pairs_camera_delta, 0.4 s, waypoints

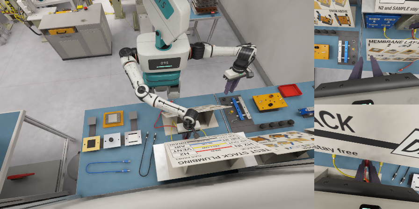R 185 220 927, 4 62 78, -99 15 -7, 14. L 446 -82 884, 8 63 78, -94 30 -14, 28. Base. Camera 1060, -1 -46 -89

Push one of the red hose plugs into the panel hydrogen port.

R: position x=-1 y=-2 z=+2 rotation rx=+0.2 ry=-0.2 rz=+0.0 grip=+15 | L: position x=+0 y=-1 z=+0 rotation rx=-0.1 ry=+0.0 rz=+0.0 | base forward=+0 left=+0 turn_left=+0.0
